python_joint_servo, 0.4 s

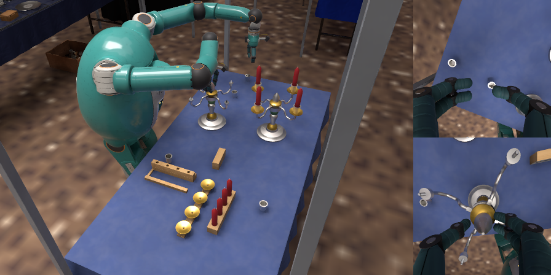R joints 98 19 -73 93 -90 89 25, 362 99 973, 2 1 -100, -36 -93 -2, 40, tips 0 -29 146, 12 28 146, -12 28 146. L joints 76 65 -60 70 -91 92 -63, 545 389 966, 0 0 -100, 12 -99 0, 30, tips 0 24 129, 12 -23 130, -12 -23 130. Torso joints 487. Base. Camera 516 -1295 1883, -10 75 -66, 99 12 -2
right.servo_j([1.715, 0.333, -1.281, 1.625, -1.566, 1.549, 0.435])
right.gripper.move(0.040)
right.move_thumb(0.000, -0.029, 0.146)
right.move_index(0.012, 0.028, 0.146)
right.move_middle(-0.012, 0.028, 0.146)
left.servo_j([1.324, 1.142, -1.054, 1.216, -1.596, 1.603, -1.095])
left.gripper.move(0.030)
left.move_thumb(0.000, 0.024, 0.129)
left.move_index(0.012, -0.023, 0.130)
left.move_middle(-0.012, -0.023, 0.130)
torso.move(0.487)
base.move(0.000, 0.000, 0.000)

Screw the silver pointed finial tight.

right.servo_j([1.714, 0.339, -1.280, 1.639, -1.566, 1.548, -0.442])
right.move_index(0.012, 0.029, 0.146)
